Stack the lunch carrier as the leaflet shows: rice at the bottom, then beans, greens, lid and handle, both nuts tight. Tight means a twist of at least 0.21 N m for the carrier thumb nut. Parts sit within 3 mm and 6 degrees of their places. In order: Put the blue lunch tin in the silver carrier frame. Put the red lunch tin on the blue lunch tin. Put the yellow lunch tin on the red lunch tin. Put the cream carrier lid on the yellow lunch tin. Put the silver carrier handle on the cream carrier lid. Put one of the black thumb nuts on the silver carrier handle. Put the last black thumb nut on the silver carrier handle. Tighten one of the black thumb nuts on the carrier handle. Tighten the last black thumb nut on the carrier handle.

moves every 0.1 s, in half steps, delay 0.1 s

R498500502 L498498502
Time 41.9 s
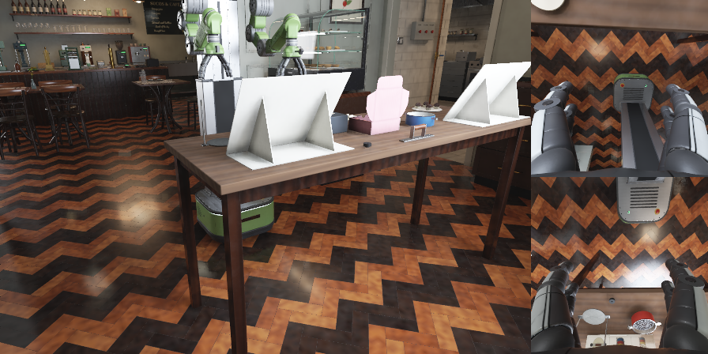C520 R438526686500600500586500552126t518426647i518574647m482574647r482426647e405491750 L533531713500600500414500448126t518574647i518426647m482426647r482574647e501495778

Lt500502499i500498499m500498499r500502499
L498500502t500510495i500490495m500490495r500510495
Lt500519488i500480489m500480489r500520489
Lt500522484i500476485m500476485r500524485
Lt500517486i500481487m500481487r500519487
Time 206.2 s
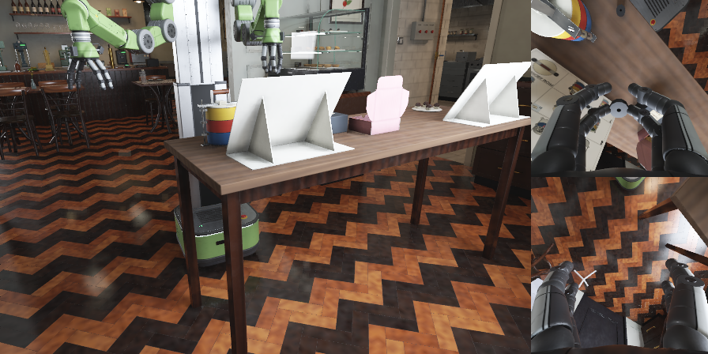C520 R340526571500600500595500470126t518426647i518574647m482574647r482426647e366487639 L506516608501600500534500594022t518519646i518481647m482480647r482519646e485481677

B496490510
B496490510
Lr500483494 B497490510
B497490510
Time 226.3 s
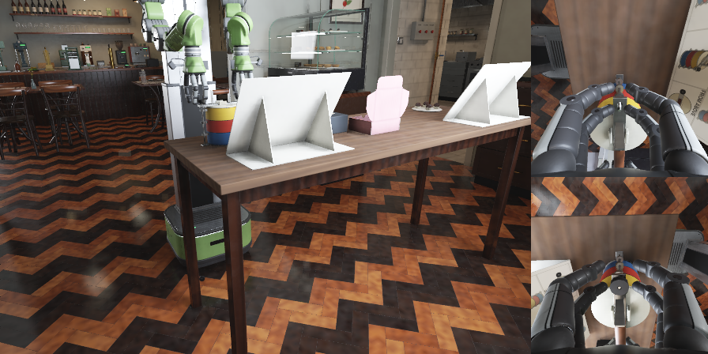C520 R436540570500600500449500586038t518473647i518527646m482527646r482473646e397486636 L477540594500600500551500414014t518515647i518485646m482486646r482515647e467490670

L501482504
L506466507t500502500i500497500m500497500r500503500
L524462515t500504500i500496500m500495500r500504500
L543472530t500502500i500498500m500497500r500503500
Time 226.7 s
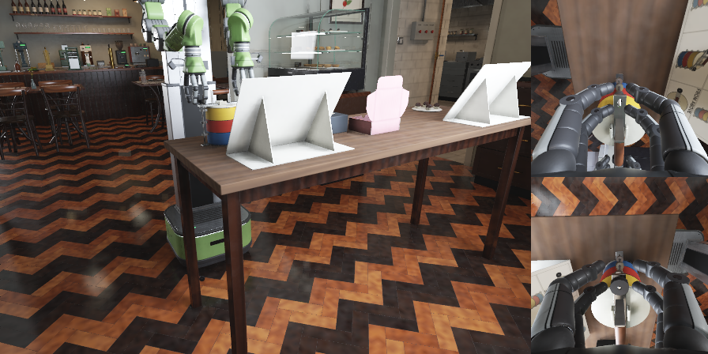C520 R436540570500600500449500586038t518473647i518527646m482527646r482473646e397485636 L479535595500600500551500414018t518517647i518483646m482483646r482517647e468488671

L571478546t500506500i500494500m500493500r500507500
L592484558t500502500i500497500m500498500r500503500
L604490563t500507500i500492500m500493500r500507500
L606494565t500502500i500497500m500498500r500502500
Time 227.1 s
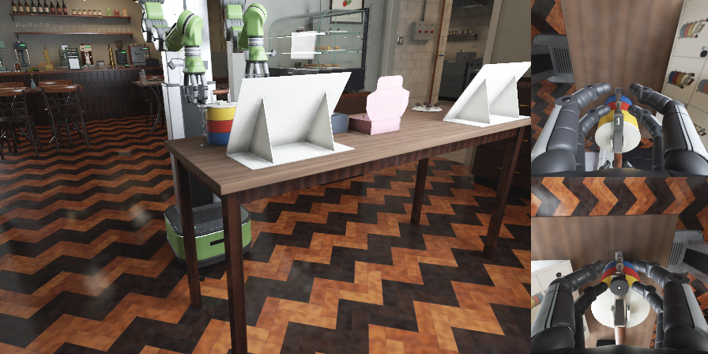C520 R436540570500600500449500586038t518473647i518527646m482527646r482473646e397485636 L496532605500600499551500414028t518522647i518478647m482478646r482522647e474489677

L604496565t500507500i500493500m500493500r500507500
L597498561t500506500i500494500m500494500r500506500
L576500549
L555500535m500497500
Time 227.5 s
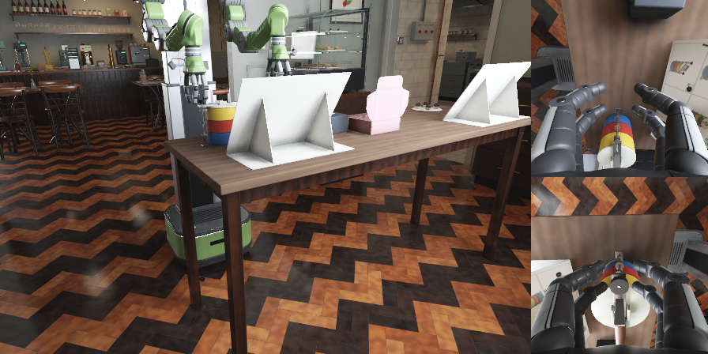C520 R436540570500600500449500586038t518473647i518527646m482527646r482473646e397485636 L516531617499600500551500414043t518530647i518471647m482471646r482529647e481489683

L531500520
L515498511500500498500
hold
hold
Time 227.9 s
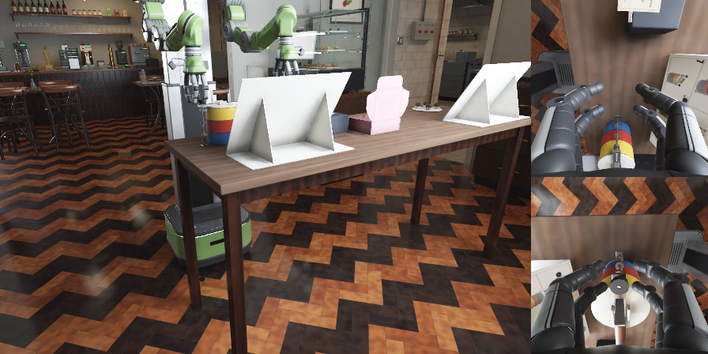C520 R436540570500600500449500586038t518473647i518527646m482527646r482473646e397485636 L521532619500600500551500414044t518530647i518470647m482470646r482530647e483489684

hold
L500498502
L502498508
L513502534
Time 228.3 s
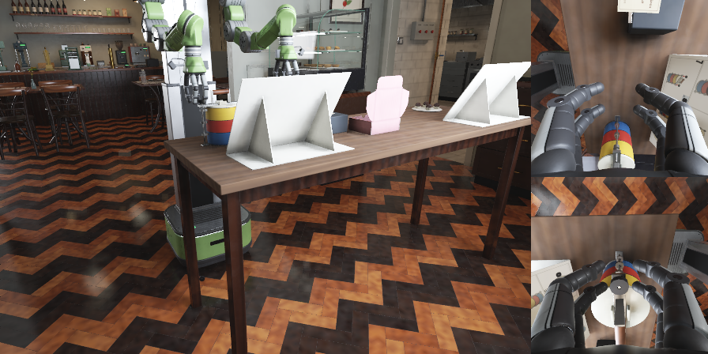C520 R436540570500600500449500586038t518473647i518527646m482527646r482473646e397485636 L521531619500600500551500414044t518530647i518470647m482470646r482530647e483489684

L529506565t500502500i500498500m500498500r500503500
R498498502 L542510599t500506500i500493500m500493500r500507500
L550508618t500502500i500498500m500498500r500502500
L554510627t500506500i500494500m500494500r500506500
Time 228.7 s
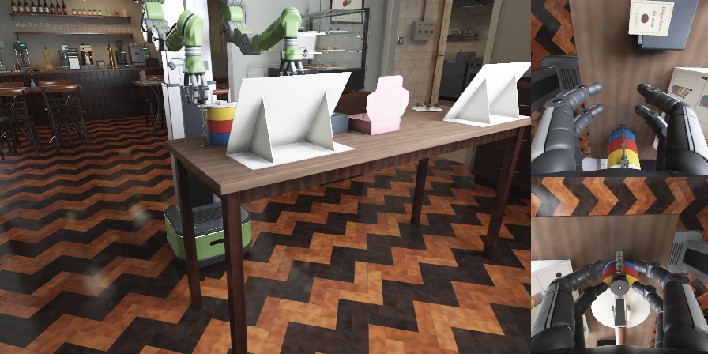C520 R436540570500600500449500586038t518473647i518527646m482527646r482473646e397485636 L529533637500600499551499414052t518534647i518466647m482466646r482534647e483492696

L554512625t500502500i500498500m500498500r500502500
L550512616t500507500i500492500m500492500r500508500
L544512607t500502500i500498500m500498500r500502500
L539510606t500506500i500493500m500493500r500507500
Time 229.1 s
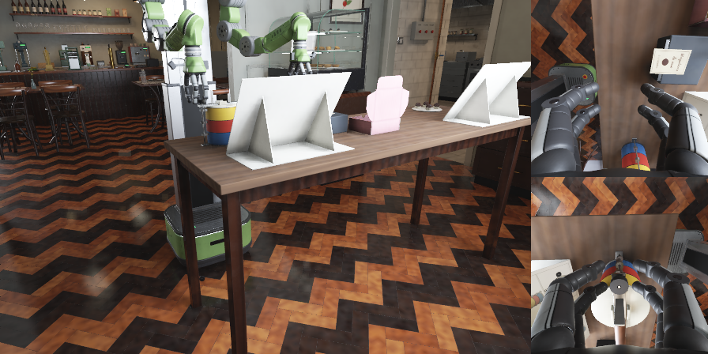C520 R436540570500600500449500586038t518473647i518527646m482527646r482473646e397485636 L539535658500600499551499414061t518539647i518462647m482462647r482539647e482494705

L538512610t500502500i500497500m500497500r500502500
L534512618t500507500i500492500m500492500r500507500
L527512625t500502500i500498500m500498500r500502500
L519512625t500507500i500493500m500493500r500507500
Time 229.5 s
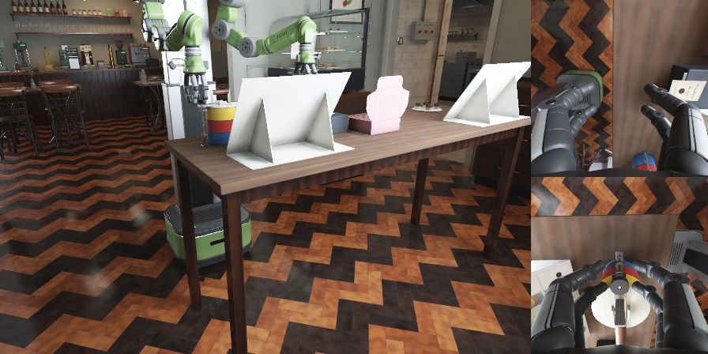C520 R436540570500600500449500586038t518473647i518527646m482527646r482473646e397485636 L547538680500600499551499414072t518544647i518456647m482456647r482544647e480495713

L512512622t500503500i500497500m500497500r500503500
L508514623t500508500i500492500m500492500r500508500
L510514629t500502500i500497500m500497500r500503500
L508514633502498500500t500507500i500493500m500493500r500507500
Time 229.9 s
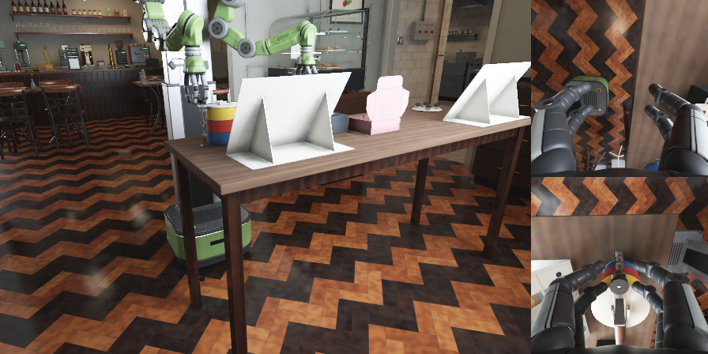C520 R436540570500600500449500586038t518473647i518527646m482527646r482473646e397485636 L551541709500600499551499414086t518551647i518449647m482449647r482550647e477495722

L510514631t500510500i500490500m500490500r500511500
L507512609t500514500i500485500m500485500r500516500
L505508581t500517499i500483499m500483499r500517499
L504504546t500515498i500482497m500482497r500517497
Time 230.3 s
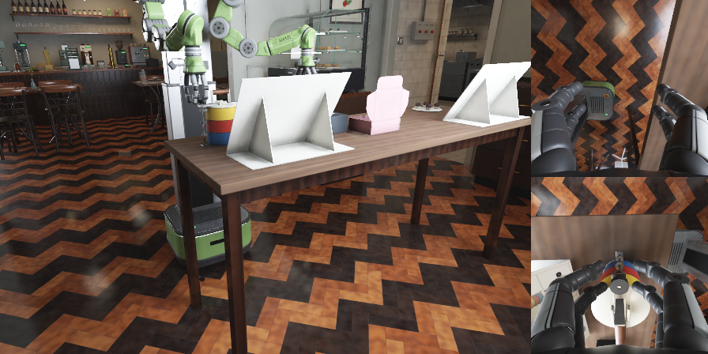C520 R436540570500600500449500586038t518473647i518527646m482527646r482473646e397485636 L553544731500600498552499414117t518567647i518434647m482434647r482566647e477495726

L501502522t500517494i500482494m500482494r500517494
L498500509t500517491i500483491m500483491r500518491
Lt500516490i500484490m500484490r500516490
Lt500510492r500511492
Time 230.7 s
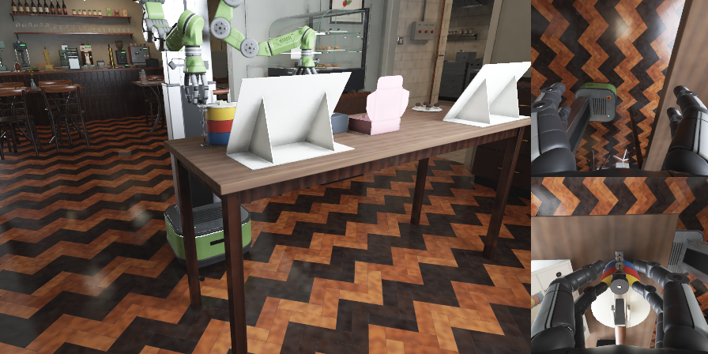C520 R436540570500600500449500586038t518473647i518527646m482527646r482473646e397485636 L554544734500600499552499414126t518588638i518413639m482413638r482587639e478495727

Lt500505496
Li500498498
hold
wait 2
L498498498
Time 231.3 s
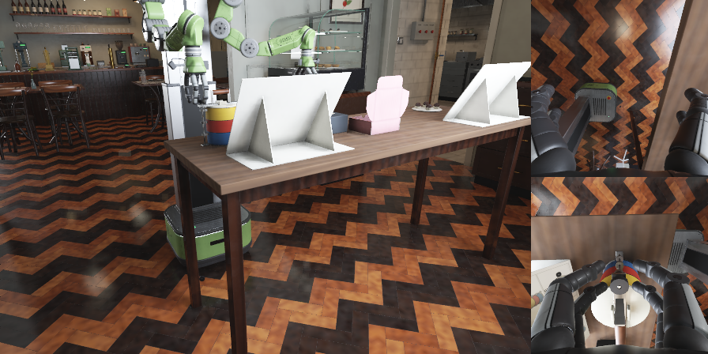C520 R436540570500600500449500586038t518473647i518527646m482527646r482473646e397485636 L554544734500600500552499414126t518593634i518407634m482407635r482593634e478495727

hold
hold
hold
R496468501500500498500 L495500466
R492438502500502498500 L491502430t500495504i500503502m500502501r500497503
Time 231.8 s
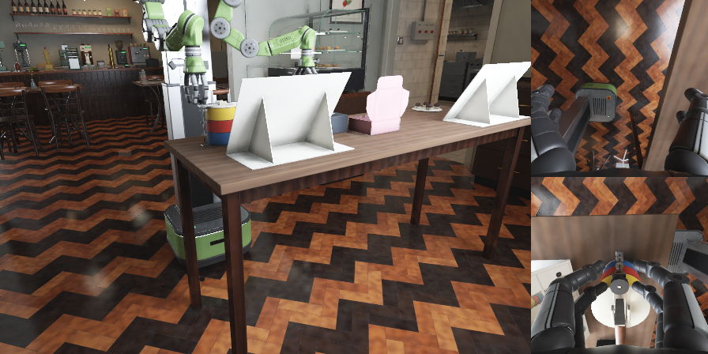C520 R436540570500600500449500586038t518473647i518527646m482527646r482473646e397485636 L554544733500600500552499415126t518593634i518407634m482407635r482593634e478495726

R478420503500512498500 L486502399500498500500i500505504m500504503r500495504
R457426507502522500500 L482502381500496500500t500493504i500507505m500506504r500493505
R423440513502532500500 L476502372500494500500t500493504m500507504r500493504
R393456517502536502500 L472502371498492500500t500492505i500508505m500509505r500492505
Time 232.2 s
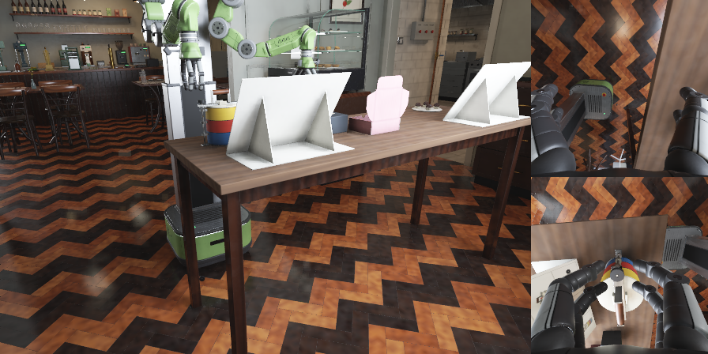C520 R431525571501600499458501591038t518473647i518527646m482527646r482473646e393480638 L551545712500600501553500415126t518587639i518412638m482411638r482587638e475497722

R374476521500536502500 L465500375498490498500t500490506i500512507m500512507r500488507
R368490523500532502500 L457502378498490498500t500491506i500512507m500510507
R368502523502528502500 L446502381498490500500t500492503i500511504m500509505r500490504
R378508520502528502500 L438502384498492500500t500493502i500510502m500510503r500490502
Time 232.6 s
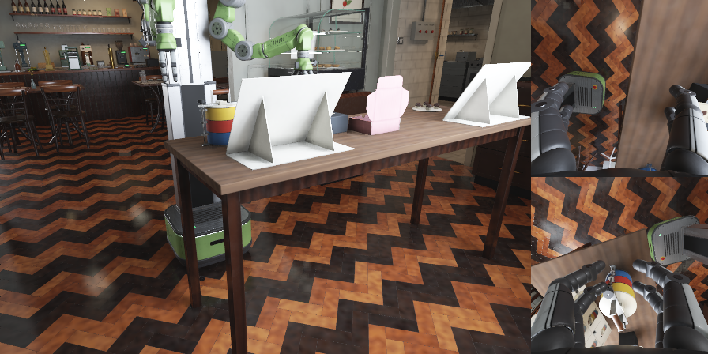C520 R406520575501600499481501598038t518473647i518527646m482527646r482473646e382481647 L543545687501600501559500419126t518575646i518424645m482423645r482576645e474499717

R407516516502524502500 L429502389498492500500t500494500i500511501m500511501r500489501
R437520512502518502500 L421504392496490501500t500496500m500512500r500487500
R469514507500510502500 L413504402496490501500t500495500i500509500m500511500r500488500
R488506503 L407504410498490500500t500492500i500512500m500511500r500488500
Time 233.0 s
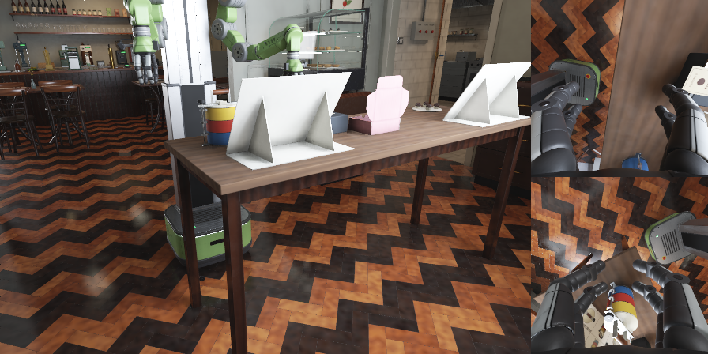C520 R390523578502600500494500600038t518473647i518527646m482527646r482473646e378483651 L530546667501600501563500423116t518568647i518436647m482436647r482563647e472501715

L399502420498492500500t500490500i500511500m500512500r500489500
L392502425498492500500t500491500i500512500m500511500r500494500
L389502430498492502500t500492500i500511500m500511500r500495500
L389502434498494502500t500492500i500505500m500505500r500495500
